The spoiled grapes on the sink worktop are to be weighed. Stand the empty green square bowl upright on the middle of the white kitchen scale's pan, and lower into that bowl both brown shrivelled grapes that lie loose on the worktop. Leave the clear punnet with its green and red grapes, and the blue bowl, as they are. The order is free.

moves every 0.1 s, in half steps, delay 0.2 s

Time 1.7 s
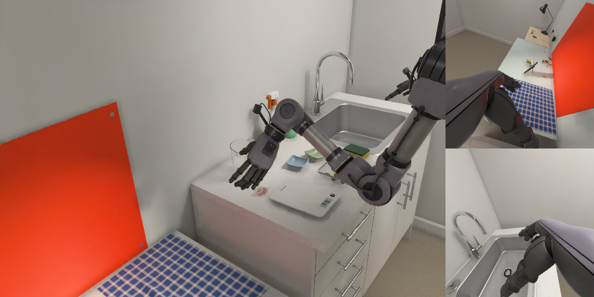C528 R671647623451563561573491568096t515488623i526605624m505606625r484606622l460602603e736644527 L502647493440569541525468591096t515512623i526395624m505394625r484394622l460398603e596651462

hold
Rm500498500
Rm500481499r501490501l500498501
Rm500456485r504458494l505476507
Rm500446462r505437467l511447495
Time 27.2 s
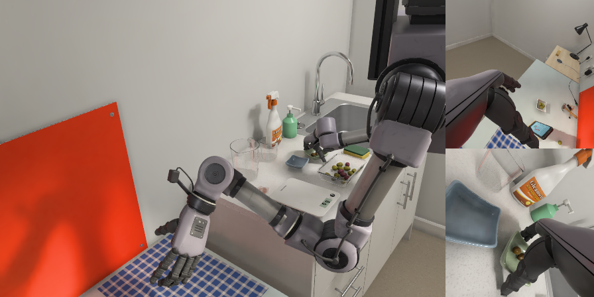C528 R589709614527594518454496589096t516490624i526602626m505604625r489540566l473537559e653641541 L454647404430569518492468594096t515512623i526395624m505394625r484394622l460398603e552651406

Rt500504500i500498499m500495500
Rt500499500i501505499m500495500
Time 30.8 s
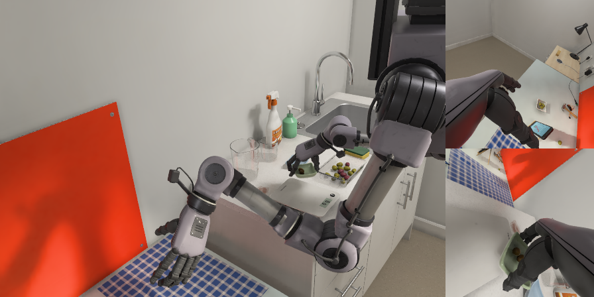C528 R562692550493596529400495492080t514496625i525596627m505587625r488543556l472540551e660645503 L454647404430569518492468594096t515512623i526395624m505394625r484394622l460398603e552651406

R494518484503478500500
R499514496501488502500
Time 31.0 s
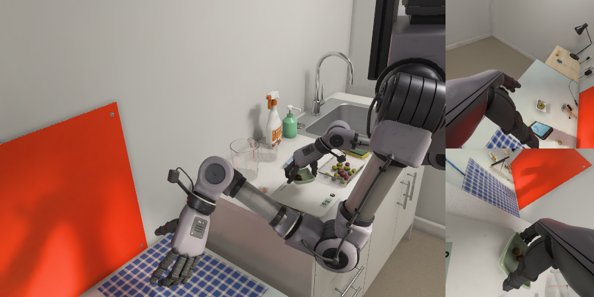C528 R560693544491595529402496483080t514496625i525596627m505587625r488543556l472540551e655647494 L454647404430569518492468594096t515512623i526395624m505394625r484394622l460398603e552651406

R502506499500494500500
R502502499
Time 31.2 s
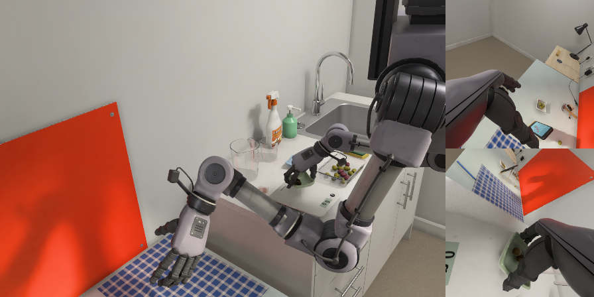C528 R558695540487595530404497471080t514496625i525596627m505587625r488543556l472540551e655647494 L454647404430569518492468594096t515512623i526395624m505394625r484394622l460398603e552651406

hold
hold
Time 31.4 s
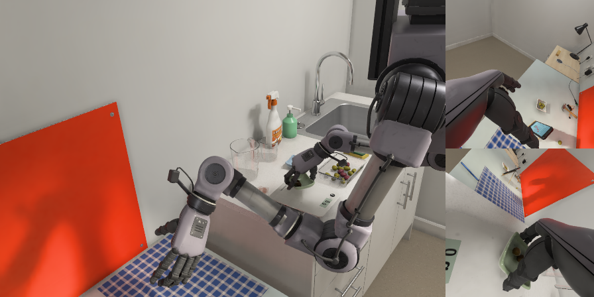C528 R558696540487595530405496468080t514496625i525596627m505587625r488543556l472540551e655647494 L454647404430569518492468594096t515512623i526395624m505394625r484394622l460398603e552651406

R499520496
R498540494
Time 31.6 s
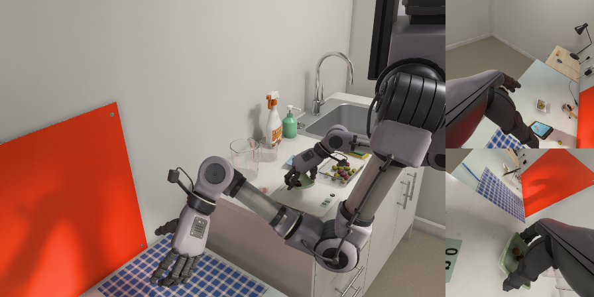C528 R558696540487595530405497468080t514496625i525596627m505587625r488543556l472540551e655647495 L454647404430569518492468594096t515512623i526395624m505394625r484394622l460398603e552651406

R500542494
R500532497
